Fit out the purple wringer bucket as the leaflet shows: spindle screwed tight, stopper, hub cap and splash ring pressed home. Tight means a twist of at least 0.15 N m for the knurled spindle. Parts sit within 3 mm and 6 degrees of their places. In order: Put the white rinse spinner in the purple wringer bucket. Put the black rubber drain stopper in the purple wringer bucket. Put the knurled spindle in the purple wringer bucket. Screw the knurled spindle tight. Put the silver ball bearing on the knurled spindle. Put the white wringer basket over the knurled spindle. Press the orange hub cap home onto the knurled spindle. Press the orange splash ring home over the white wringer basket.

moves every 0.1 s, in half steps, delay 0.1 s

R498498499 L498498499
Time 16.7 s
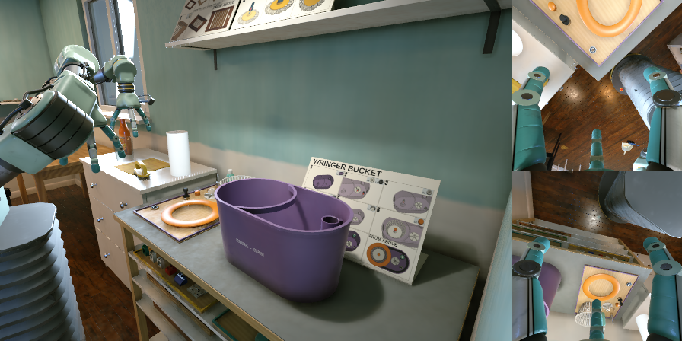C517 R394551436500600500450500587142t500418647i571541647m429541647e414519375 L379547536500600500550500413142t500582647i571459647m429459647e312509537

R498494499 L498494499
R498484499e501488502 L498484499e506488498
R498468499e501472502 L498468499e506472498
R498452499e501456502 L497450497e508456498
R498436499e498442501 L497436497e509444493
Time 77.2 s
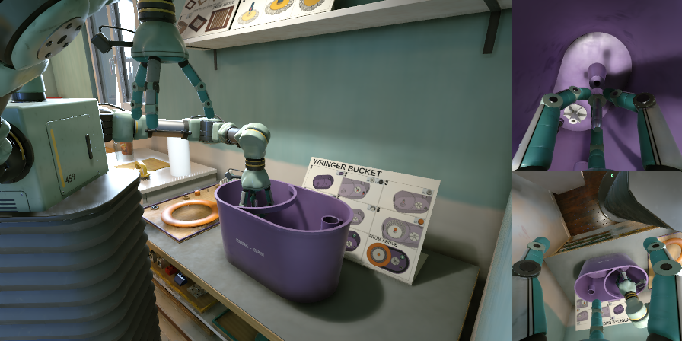C517 R461516383500600500499500600142t500418647i571541647m429541647e448484320 L501601456500600500483500598022t500519645i516491645m484491646e459543512

L496536501
L496532499
L498528499
hold
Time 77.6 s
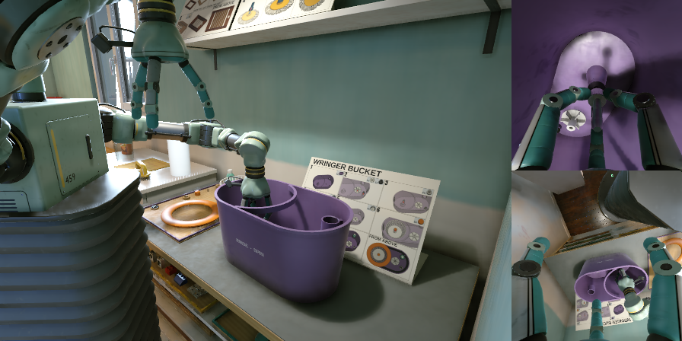C517 R461516383500600500499500600142t500418647i571541647m429541647e448484320 L501607456500600500483500598022t500519645i516491645m484491646e458547512

L498508501
hold
hold
hold
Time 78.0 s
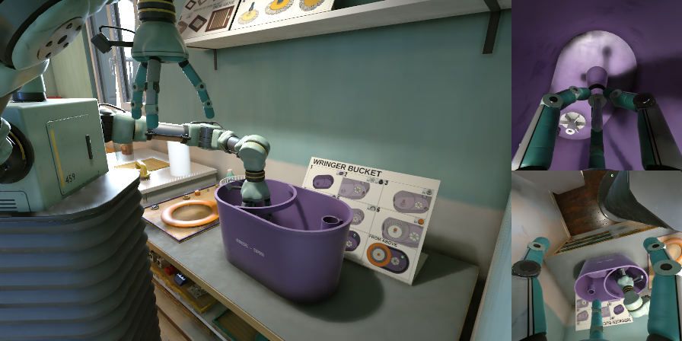C517 R461516383500600500499500600142t500418647i571541647m429541647e448484320 L501610456500600500483500598022t500519645i516491645m484491646e458549512

Li489508494m512509493
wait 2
L496496501500530500500
L496496501500562500500
L497496503500602500500
L497496503500630500500
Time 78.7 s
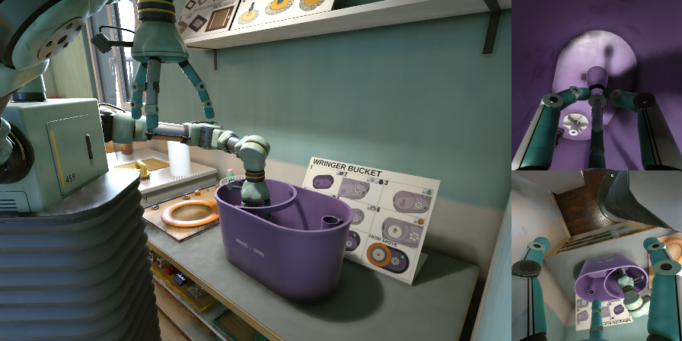C517 R461516383500600500499500600142t500418647i571541647m429541647e448484320 L501610456500600500493500600022t500519645i516491645m483491646e458548512

L497496503500650500500
L497496503500658500500i491508495m514507493
L497496503500662500500
L497496503500662500500
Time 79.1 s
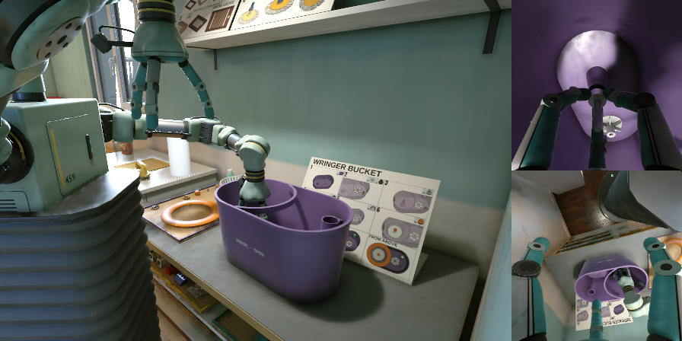C517 R461516383500600500499500600142t500418647i571541647m429541647e448484320 L501610456500600500560500580022t500520645i515491645m483492646e459543513

L497496503500664500500
L497498503500664500500
L497498503500664500500
L497498503500664500500
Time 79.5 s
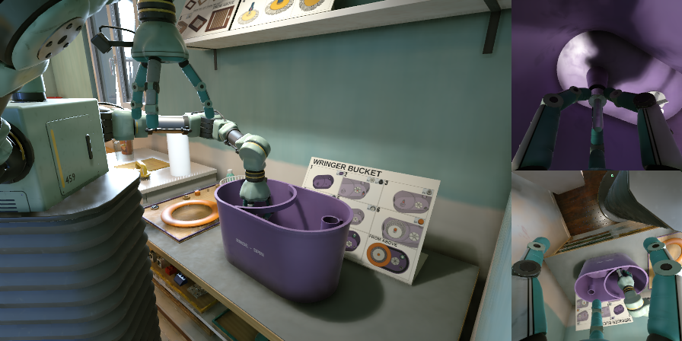C517 R461516383500600500499500600142t500418647i571541647m429541647e448484320 L501610456500600500600500507022t500520646i515491645m483492646e460538512

L496498501500664500500
L496496501500664500500
L496496501500664500500
L496496501500664500500
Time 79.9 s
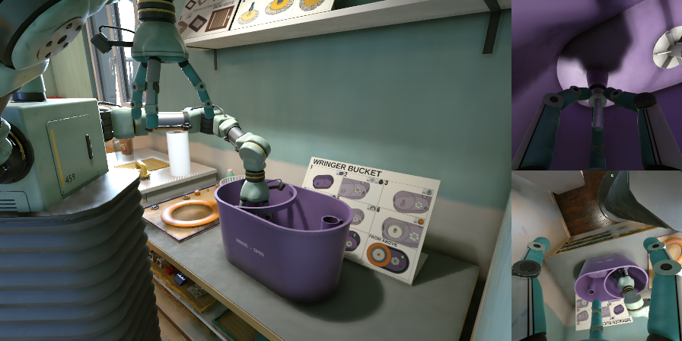C517 R461516383500600500499500600142t500418647i571541647m429541647e448484320 L501610456500600500571500429022t500520646i516492645m484492646e460533511

L496496501500664500500
L496496501500664500500
L496496501500664500500
L496496501500664500500t500489495m512506493
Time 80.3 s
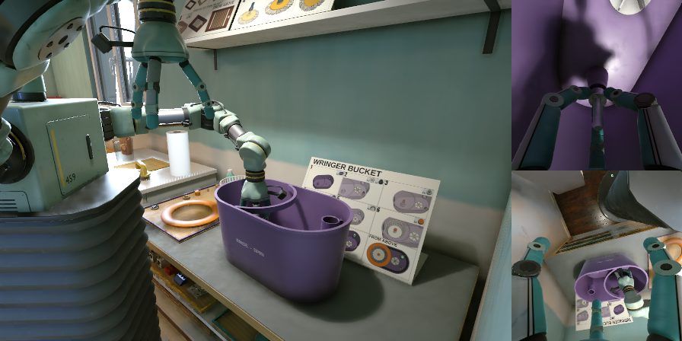C517 R461516383500600500499500600142t500418647i571541647m429541647e448484320 L501610456500600500493500400022t500521646i517492645m485492645e461529510

L496496501500664500500
L494496502500664500500
L496496501500664500500
L496496501500660500500
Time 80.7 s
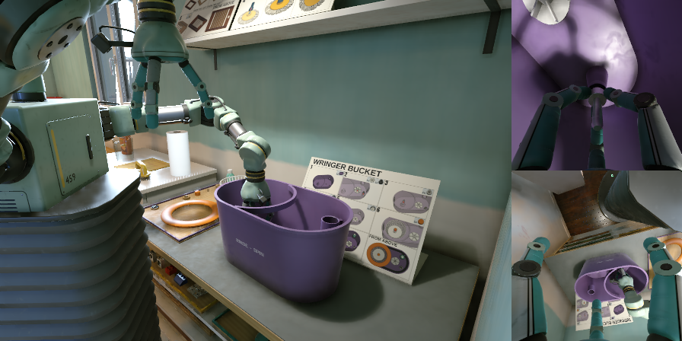C517 R461516383500600500499500600142t500418647i571541647m429541647e448484320 L501610456500600500420500440022t500520645i517492646m485491645e461525509

L496496501500644500500t500490496i488507494m511507494
L496496501500622500500
L496496501502582499500
L496496501502548499500
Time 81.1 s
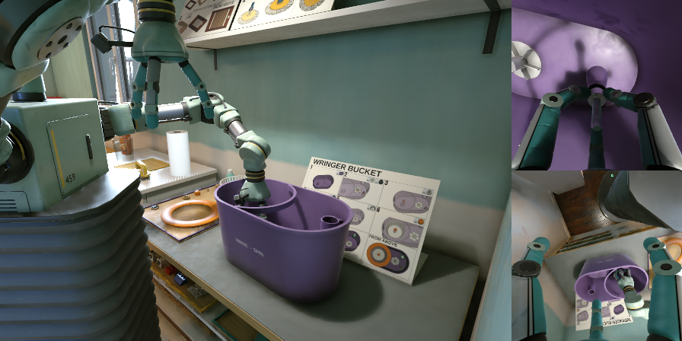C517 R461516383500600500499500600142t500418647i571541647m429541647e448484320 L501610456500600500401500514022t500519645i517491646m485491645e462522508

hold
Lm511508493
hold
hold
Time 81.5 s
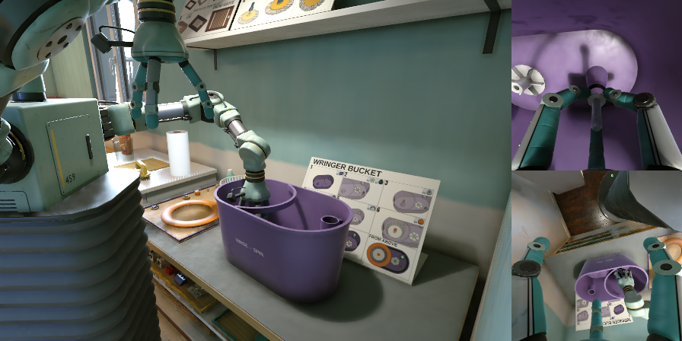C517 R461516383500600500499500600142t500418647i571541647m429541647e448484320 L501610456501600500406500535022t500519645i517491646m485491646e462522508

L496498501500496500500t500493497i491506495m509507495
L497498503500490500500t500498499i497502499m503502499
L496498501500468500500t500501500i501500500m499500500
L496498501500440500500t500502500i502499500m498499500
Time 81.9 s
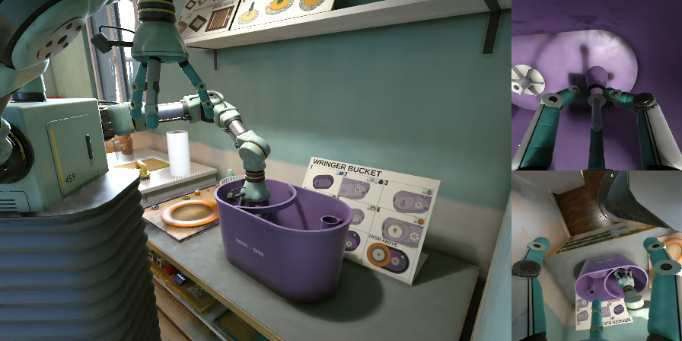C517 R461516383500600500499500600142t500418647i571541647m429541647e448484320 L501610456501600500405500533023t500520646i518491646m484490646e462522508

L496498501500404500500t500503500i502498500m497499500
L498498501500374500500t500503500i502498500
L498496501500354500500t500502500
L498496501500344500500m498499500
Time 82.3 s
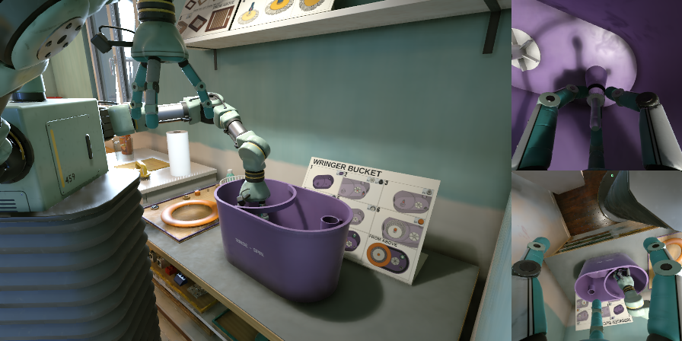C517 R461516383500600500499500600142t500418647i571541647m429541647e448484320 L501610456500600500401500484029t500523646i521489646m482489646e462523508

L498496501500340500500t500501500i501499500m497499500
L498496501500340500500t500502500
L496498501500338500500t500502501m498499501
L496498501500338500500
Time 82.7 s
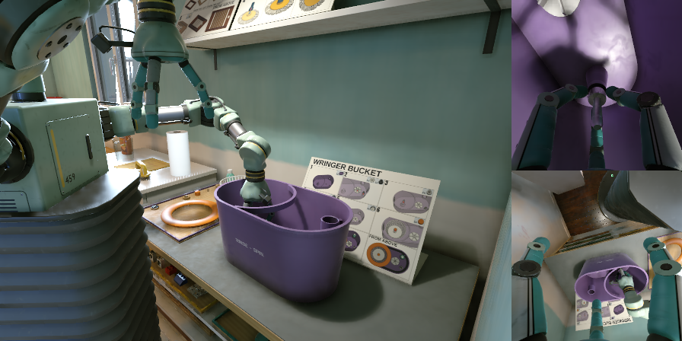C517 R461516383500600500499500600142t500418647i571541647m429541647e448484320 L501610456500600500445500416033t500525646i522488646m479488646e461526509

L496498501500338500500i501499501
L496498499500338500500i501499500m499500500
L496498499500338500500
L498498499502338499500
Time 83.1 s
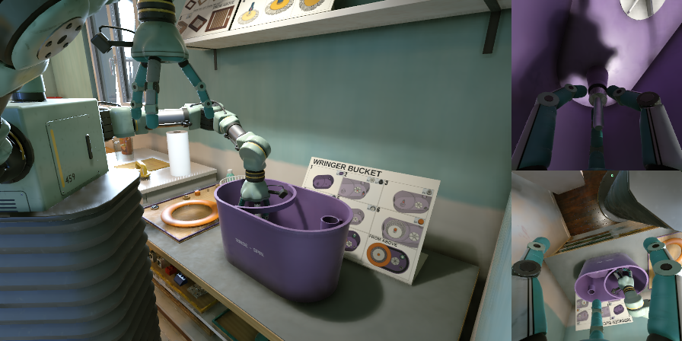C517 R461516383500600500499500600142t500418647i571541647m429541647e448484320 L501610456499600500527500404035t500526646i522487647m478487647e461529511

L498498501502340499500
L498496501502340499500
L496496501500338500500
L496496499499338498500
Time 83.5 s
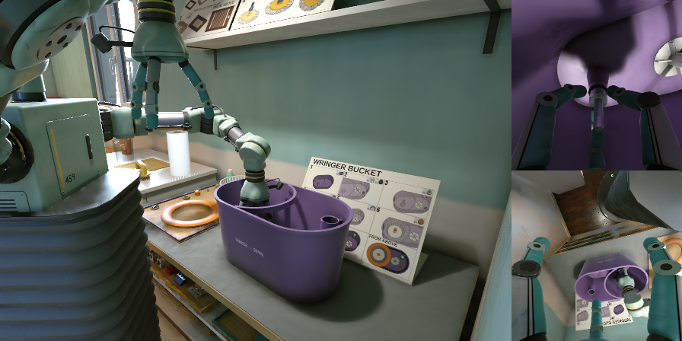C517 R461516383500600500499500600142t500418647i571541647m429541647e448484320 L501610456499600500590501456036t500526646i523487646m477487647e460533512

L496498499500338500500
L498498499500338500500
L498498499500338500500
L499498498500338500500
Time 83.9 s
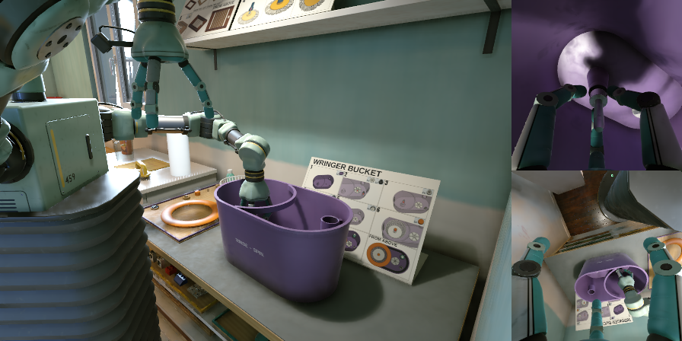C517 R461516383500600500499500600142t500418647i571541647m429541647e448484320 L501610456500600499592500539036t500526646i523487646m477487647e459538513

L498498501500340500500
L498498501500342500500
L498496501500358500500
L498498499500380500500
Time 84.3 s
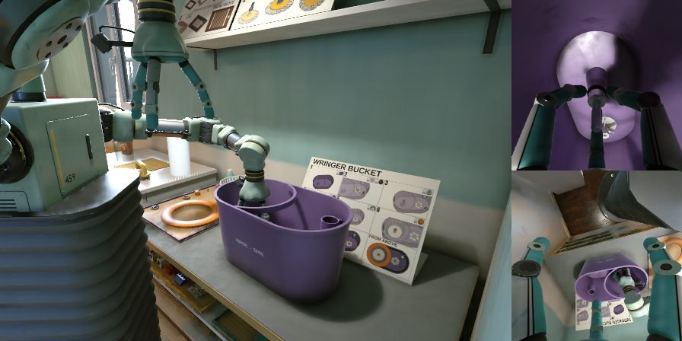C517 R461516383500600500499500600142t500418647i571541647m429541647e448484320 L501610456500600499533501594036t500526646i523487646m477487647e459544513

L498496499500418500500
hold
hold
L498498499
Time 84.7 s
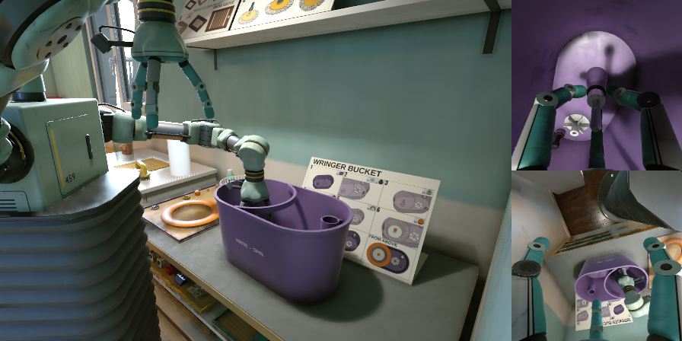C517 R461516383500600500499500600142t500418647i571541647m429541647e448484320 L501610456500600500490500599036t500526646i523487646m477487647e458547513

hold
hold
Lt500496500i497502500m504502500
Lt500495500i496502500m505502500
Lt500495500m505502500
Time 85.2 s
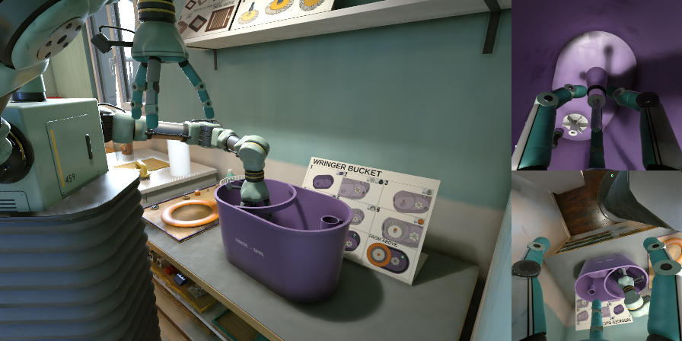C517 R461516383500600500499500600142t500418647i571541647m429541647e448484320 L501610456500600500488500599032t500524647i521488646m479488647e458547513

Lt500496500i496502500m504502500
Lt500499500i498501500m503502499
Lt500497498i495503498m507504497
L498498501500504500500t500496498i494503497m508505496
L498496501500528500500i496502498m506504497
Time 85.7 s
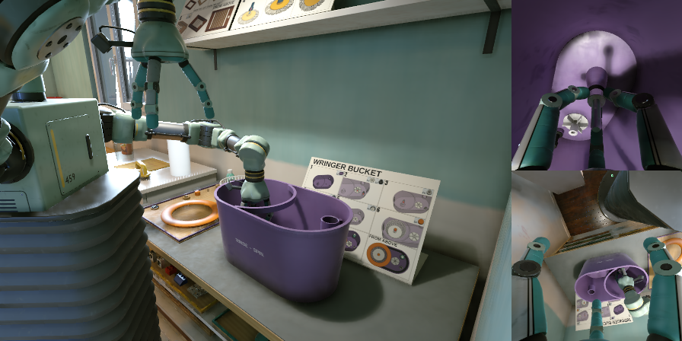C517 R461516383500600500499500600142t500418647i571541647m429541647e448484320 L501610456500600500488500599025t500520646i518490646m482489647e458547513

L498496499500558500500i495503497m507504496
L498496501500596500500i496503498
L498496501500626500500
L496496501500646500500
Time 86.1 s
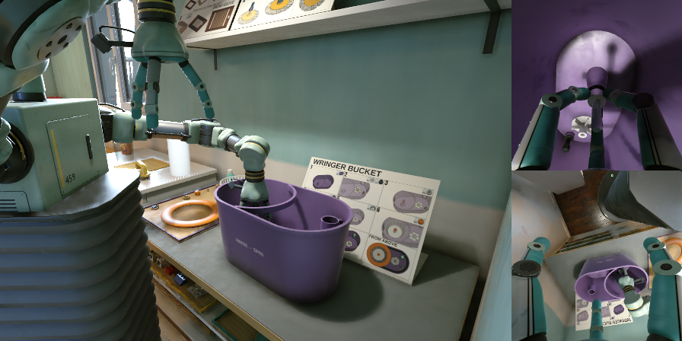C517 R461516383500600500499500600142t500418647i571541647m429541647e448484320 L501610456500600500512500599023t500519646i516490645m482491646e458546513

L496496501500656500500
L496496501500658500500t500496498i495503498m509503497
L496496501500660500500t500495498i494504497m510503496
L496496501500660500500t500493497m511504495
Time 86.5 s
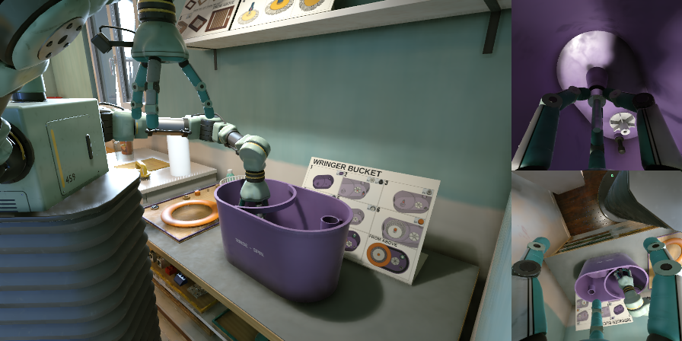C517 R461516383500600500499500600142t500418647i571541647m429541647e448484320 L501610456500600500578500562023t500519646i516490645m482491646e459540513

L496496501500660500500i494504497
L496496501500660500500
L496496501500660500500m511503495
L496496501500660500500
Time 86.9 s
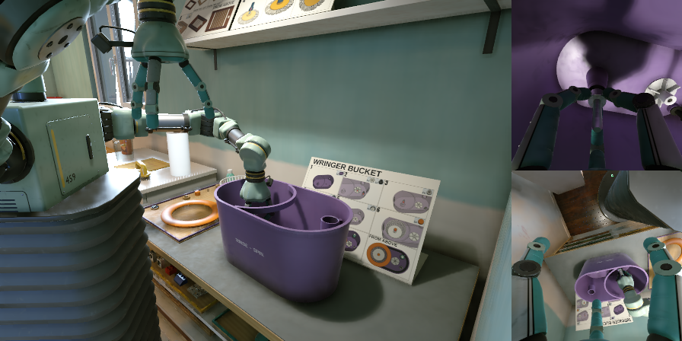C517 R461516383500600500499500600142t500418647i571541647m429541647e448484320 L501610456500600500599500484022t500519646i516491645m482491646e460535512

L497496503500660500500
L497496503500660500500
L495496504500660500500
L495496504500660500500
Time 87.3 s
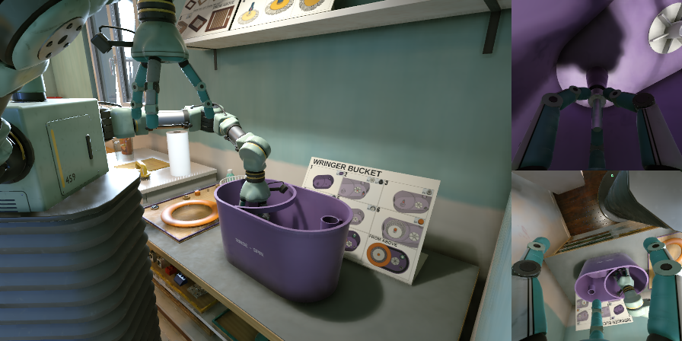C517 R461516383500600500499500600142t500418647i571541647m429541647e448484320 L501610456500600500554500416022t500519646i517491645m483491646e461531511

L497496503500660500500
L497496503500660500500
L499496502500660500500m509504497
L498496501500660500500
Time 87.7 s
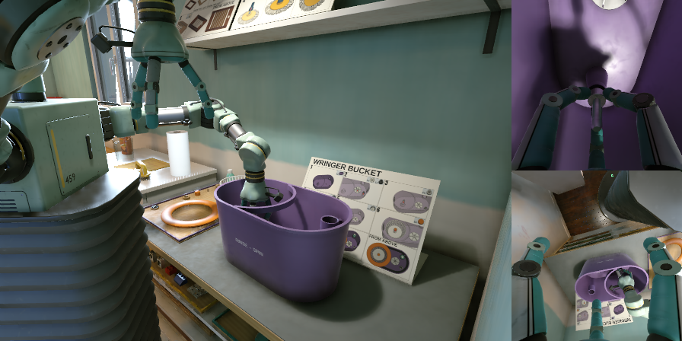C517 R461516383500600500499500600142t500418647i571541647m429541647e448484320 L501610456500600500473500404022t500519646i517491645m483490645e461527510

L498496501500660500500
L498496501500660500500
L498496501500658500500
L498496501500642500500
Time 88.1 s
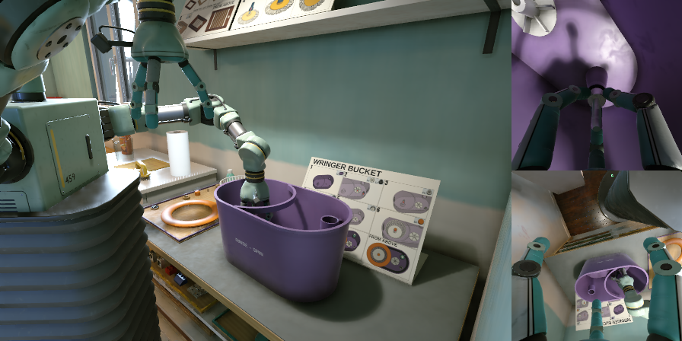C517 R461516383500600500499500600142t500418647i571541647m429541647e448484320 L501610456500600500410500456022t500519646i517491645m484490646e462524509

L498496501500620500500
L498496501500580500500
L498496501500546500500t500496498i495502498m505503497
hold
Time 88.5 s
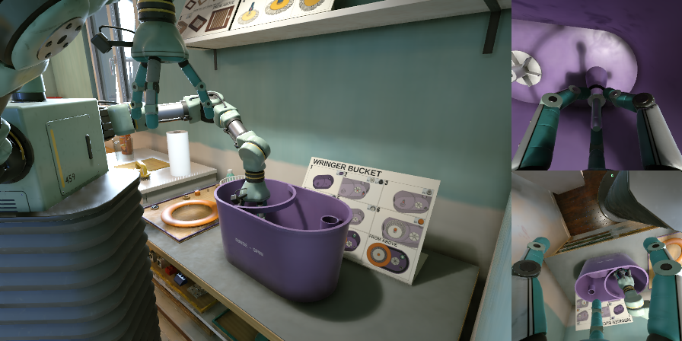C517 R461516383500600500499500600142t500418647i571541647m429541647e448484320 L501610456500600500402500522022t500519646i517491645m484490646e462522508

hold
hold
hold
L498496501500498500500t500497499i497502499m504502499
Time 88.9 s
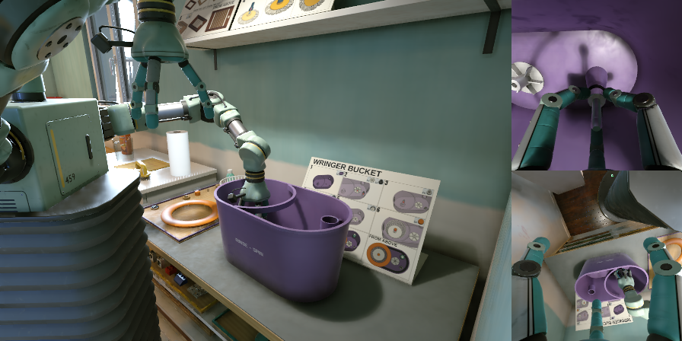C517 R461516383500600500499500600142t500418647i571541647m429541647e448484320 L501610456500600500405500530023t500519646i517491646m483490646e462521508

L498496501500490500500t500499500i499501500m501501500
L498498501500468500500t500501500i501500500m499500500
L498498501500442500500t500502500i502499500m498499500
L498498501500406500500t500503500i503498500m497498500
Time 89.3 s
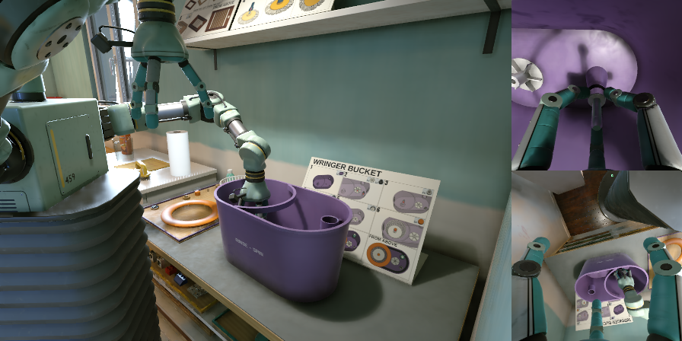C517 R461516383500600500499500600142t500418647i571541647m429541647e448484320 L501610456500600500402500522025t500521646i519491646m482490646e462521508

L498498501500376500500m497498500
L498498501500354500500t500502500
L496496501500344500500t500502500i501498500m498499500
L496498501500340500500t500502500i501498500
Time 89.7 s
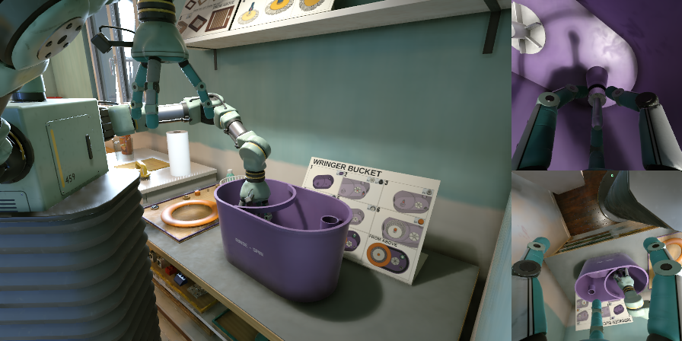C517 R461516383500600500499500600142t500418647i571541647m429541647e448484320 L501610456500600500408500461032t500524646i521489646m479488646e462523508

L496496501502340499500m499499500
L496498499502338499500t500501500m499499500
L498498499500338500500
L498498499500338500500
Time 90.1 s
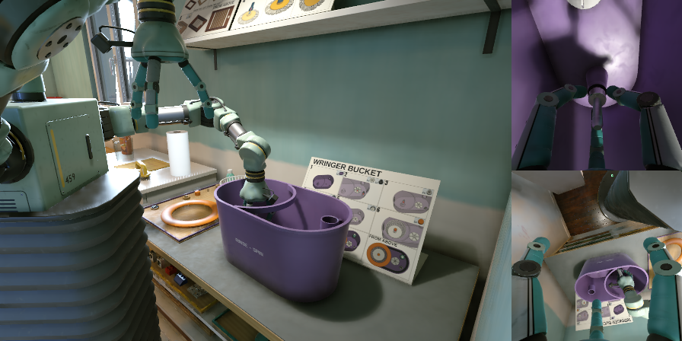C517 R461516383500600500499500600142t500418647i571541647m429541647e448484320 L501610456500600500468500405035t500525646i522487646m478487646e461526510

L498496501500338500500
Re502500501 L496498501500340500500e497536505
L496498501500340500500
L498498499500340500500
